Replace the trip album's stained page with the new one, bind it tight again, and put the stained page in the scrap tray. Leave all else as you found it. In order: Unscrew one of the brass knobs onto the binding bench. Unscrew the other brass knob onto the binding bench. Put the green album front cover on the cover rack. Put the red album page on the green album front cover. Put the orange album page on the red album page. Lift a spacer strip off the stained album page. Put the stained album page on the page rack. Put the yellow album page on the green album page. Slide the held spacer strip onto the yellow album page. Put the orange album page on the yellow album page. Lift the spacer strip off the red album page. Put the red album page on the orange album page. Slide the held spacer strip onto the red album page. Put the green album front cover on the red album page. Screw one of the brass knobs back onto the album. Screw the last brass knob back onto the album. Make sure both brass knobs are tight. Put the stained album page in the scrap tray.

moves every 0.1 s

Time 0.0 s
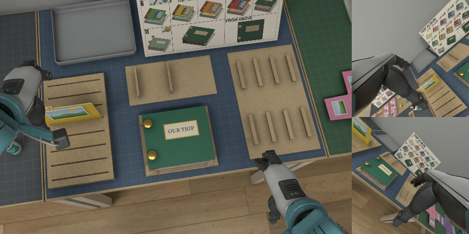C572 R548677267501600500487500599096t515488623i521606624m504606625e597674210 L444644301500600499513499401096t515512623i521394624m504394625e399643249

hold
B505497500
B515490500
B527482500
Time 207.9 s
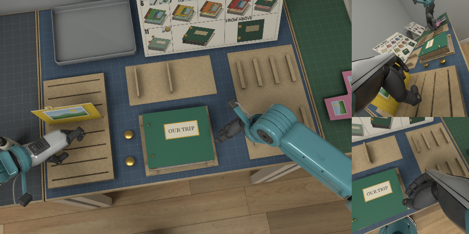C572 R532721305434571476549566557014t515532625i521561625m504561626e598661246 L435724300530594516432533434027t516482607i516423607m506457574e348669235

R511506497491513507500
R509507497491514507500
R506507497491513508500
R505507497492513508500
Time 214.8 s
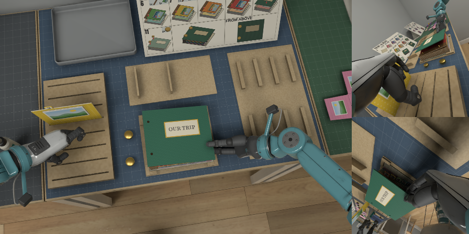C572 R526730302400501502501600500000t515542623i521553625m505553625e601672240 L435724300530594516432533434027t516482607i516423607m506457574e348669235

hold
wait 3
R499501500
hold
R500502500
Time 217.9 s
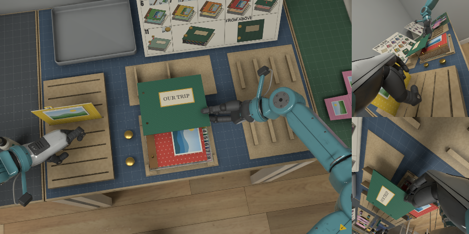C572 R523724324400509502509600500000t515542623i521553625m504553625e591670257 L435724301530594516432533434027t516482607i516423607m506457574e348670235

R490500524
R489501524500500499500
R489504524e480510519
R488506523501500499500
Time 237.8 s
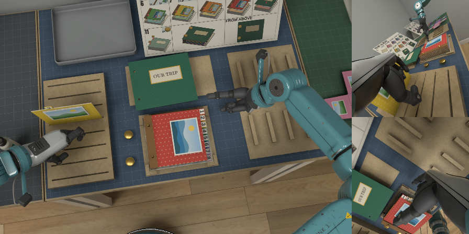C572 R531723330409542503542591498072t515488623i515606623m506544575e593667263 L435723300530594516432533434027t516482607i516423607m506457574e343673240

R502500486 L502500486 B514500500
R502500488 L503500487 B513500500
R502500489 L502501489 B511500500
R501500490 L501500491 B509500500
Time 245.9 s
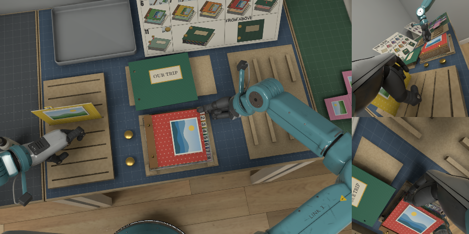C572 R521734328409541502541591499000t516541624i518553625m506544568e593670269 L435724301530594516432533434027t516482607i516423607m506457574e341675244

R502498500500501507500m500500497
R502498501501500509500
R502498501501500511500t502514495m500500497
R502497501500500511500
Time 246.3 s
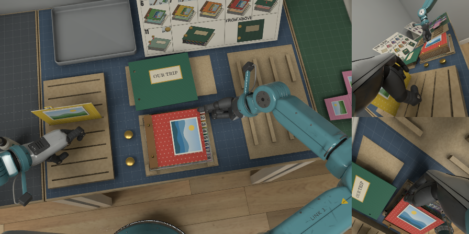C572 R521733328405530502530596500000t516542624i518553625m506544565e595672266 L435724301530594516432533434027t516482607i516423607m506457574e341675244

R502497500500500511500
R502497501500500510500m500501499
R502497501500500508500
R502498501501500506500
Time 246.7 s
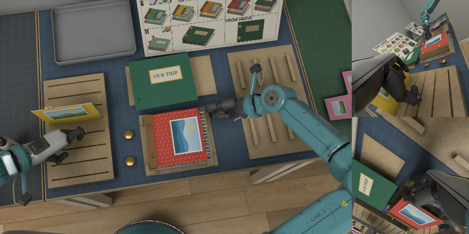C572 R521731328401516502516599499000t516542624i518553625m506545563e595674265 L435724301530594516432533434027t516482607i516423607m506457574e341675244

hold
hold
hold
R502499500500500501500t502518492i501484492
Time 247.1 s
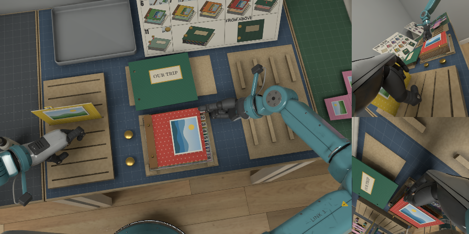C572 R521731328401513502513599500000t516542624i518553625m506545563e595674265 L435724301530594516432533434027t516482607i516423607m506457574e341675244

R501499500500500503500t503526488i503476488
R501499501500501504500t504527487i504476487
R502499501500501504500
R502498501500500504500
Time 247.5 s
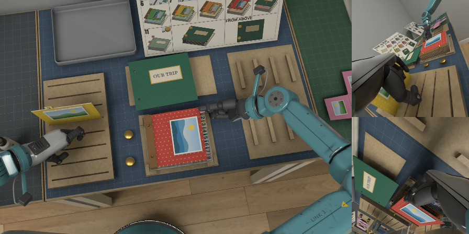C572 R521731328400508502508600500000t515542624i517552625m506545563e596675264 L435724301530594516432533434027t516482607i516423607m506457574e341675244

R502498501500500505500
R502499501500501505500
R502499501500501505500
hold
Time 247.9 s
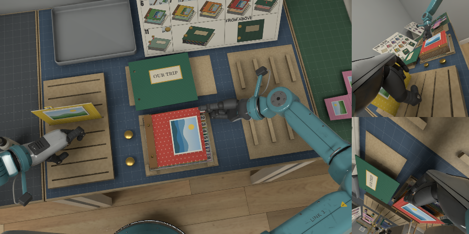C572 R521730328400501503501600500000t515542624i517552625m506545563e596676264 L435724301530594516432533434027t516482607i516423607m506457574e341675244

R502499500501500503500
hold
hold
hold
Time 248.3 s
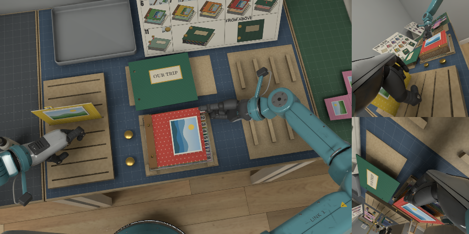C572 R521730328400499502499600500000t516542624i517552625m506545563e596676264 L435724301530594516432533434027t516482607i516423607m506457574e341675244

hold
R502500501498500500500
R502500501497500500500
R502500501495500500500
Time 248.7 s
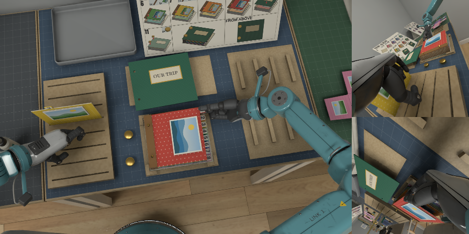C572 R521730328400500502500600497000t515542624i517552625m506545563e595676264 L435724301530594516432533434027t516482607i516423607m506457574e341675244

R502499501494501500500
R502499501493501500500t505527486i505477488
R502499501492500500500e496497507
R502500501491500500500
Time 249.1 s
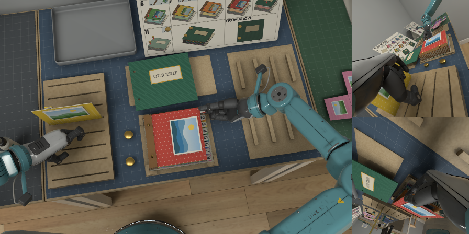C572 R521730328400500503500599486000t515542624i517552625m506545563e594676266 L435723301530594516432533434027t516482607i516423607m506457574e341674244

R501500501491500500500
R502500501492500500500
R502499501493500500500
R502499501494500500500
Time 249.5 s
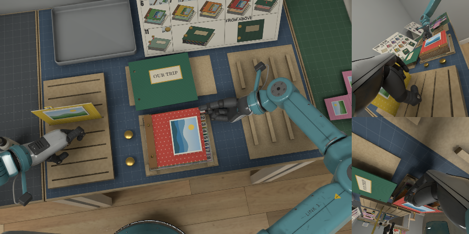C572 R521730328400500503500597475000t514542624i517552625m506545563e593676269 L435724301530594516432533434027t516482607i516423607m506457574e341674244

R502499501496500500500
hold
R502500501499500500500
hold
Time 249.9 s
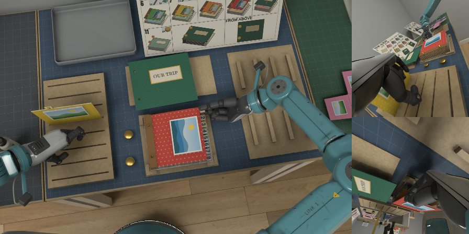C572 R521730328400500502500596472000t514542624i517552625m506545563e592676270 L435724301530594516432533434027t516482607i516423607m506457574e341674244

hold
Rt508527486
Rt509538477i507467479
Rt510541474i509464476
Rt510541473
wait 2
R501499501
R501499502
R501500502500499500500
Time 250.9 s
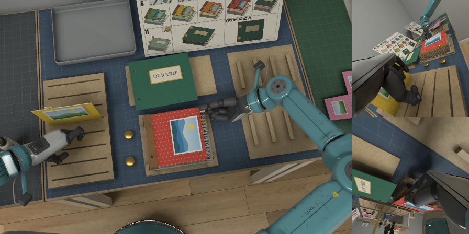C572 R521730329400501502500596472000t514543624i517552625m506545563e592676270 L435724301530594516432533434027t516482607i516423607m506457574e341674244

R501500502
hold
hold
hold
R501499501499500501500
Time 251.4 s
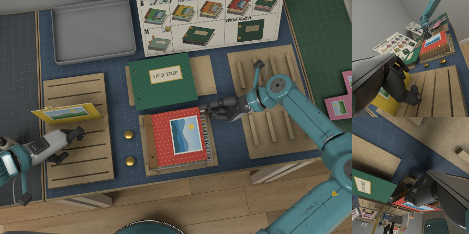C572 R521730329400501501500596472000t514543624i517552625m506545563e591676271 L435724301530594516432533434027t516482607i516423607m506457574e341674244

R501499501498500502500
R501498501497500503500
R501498500496500503500t511541472
R501497500496500503500
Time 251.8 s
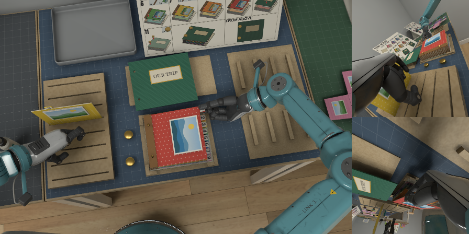C572 R521729329400497501497595468000t514543623i517552625m506545563e591677272 L435724301530594516432533434027t516482607i516423607m506457574e341674244

R501497501495500504500
R501497501495499504500
R501497501495499504500
R500497500495500504500e498507502
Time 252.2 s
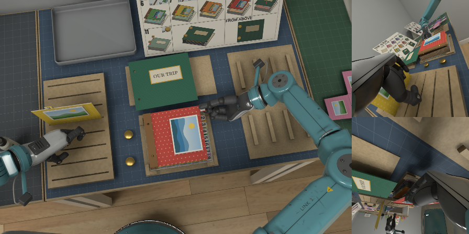C572 R521728329400492501492592461000t513543623i517552624m506545563e589678273 L435724301530594516432533434027t516482607i516423607m506457574e341674244

R500498500495500503500
R499499500496500502500
R499498500498500502500e499505500
Rt515540473
